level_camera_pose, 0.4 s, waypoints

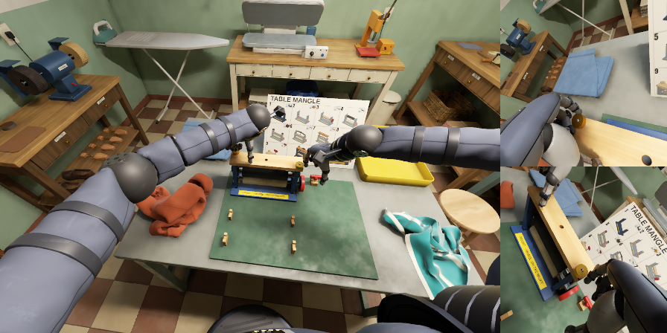R 208 505 412, 4 100 -8, -40 9 91, 48, tips 15 4 124, 15 90 125, 6 44 74, -10 40 66, -21 40 59. L -27 505 499, 5 100 -7, 62 -9 -78, 51, tips 15 -4 124, 14 -97 124, 6 -43 74, -10 -40 66, -21 -39 60. Base. Camera 709, 0 76 65, 100 0 0
R552626353504600492460509591048t500500500i500500500m500500500r500500500l500500500 L493626375505600493562491422051t500500500i500500500m500500500r500500500l500500500 B500500500

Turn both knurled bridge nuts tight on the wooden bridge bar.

R546626350504600492461509592047i500499501 L498626372505600493561491421046t500501500i501511501l501500500 B500500499
